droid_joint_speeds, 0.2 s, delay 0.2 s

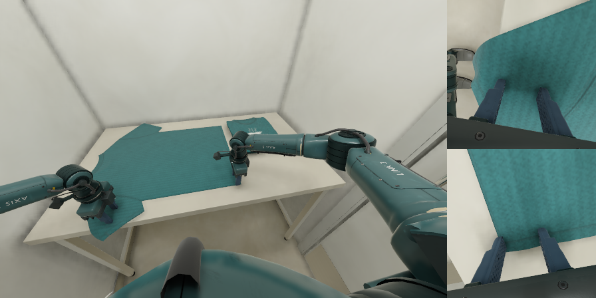R joints 75 29 -97 78 -100 73 -39, 515 -153 14, 1 1 -100, 100 0 1, 45. L joints 78 60 -105 94 -99 66 -53, 445 340 14, 0 1 -100, 100 0 0, 44. Torso joints 415. Base. Head -11 41. Camera 111 -16 551, 74 -14 -65, -19 -98 0

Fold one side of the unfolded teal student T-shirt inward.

[-0.01, -0.03, 0.00, -0.07, -0.02, -0.03, -0.03, 0.77, 0.00, -0.06, 0.01, -0.09, 0.05, 0.04, -0.04, 0.76, 0.000, 0.000, 0.000, 0.00, 0.00, 0.00]
